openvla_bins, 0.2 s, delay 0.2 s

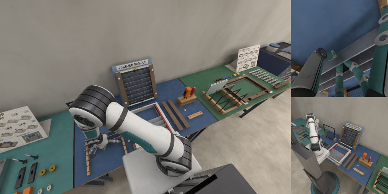R -324 363 846, -7 51 86, -38 -81 45, 19, tips 0 -17 147, 113 -36 129, 11 14 146, -10 14 147, -113 -36 129. Base. Camera 922, 0 -64 -76

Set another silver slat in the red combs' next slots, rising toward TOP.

128 128 128 128 128 128 14 128 129 128 128 128 128 127 127 128 129 127 128 128 128 128 128 128 128
